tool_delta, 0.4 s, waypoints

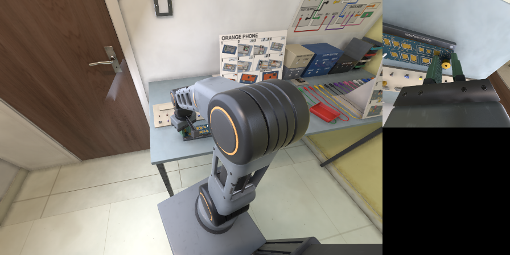R -31 506 399, 0 100 0, -78 0 -62, 23. Base. Head -27 51. Camera 545, 0 77 64, 100 0 0

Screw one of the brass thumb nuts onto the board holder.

R500500499500500400500 B500500500 E501499
